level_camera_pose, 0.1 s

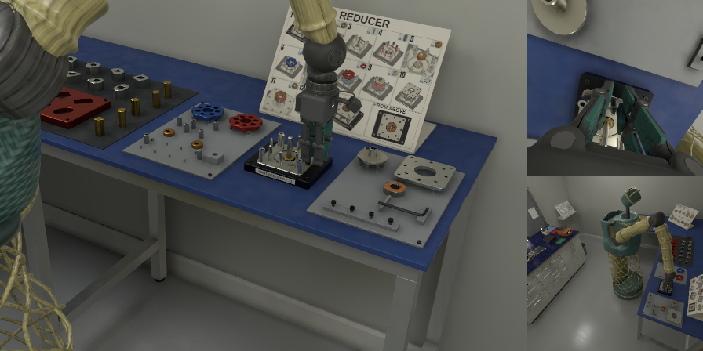R 142 674 1278, 0 100 0, -47 0 -88, 18. Base. Camera 722, 2 50 87, 100 -5 0
R536668570500600500453500412018 B500500500

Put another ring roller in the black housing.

R536666569500600500453500412018
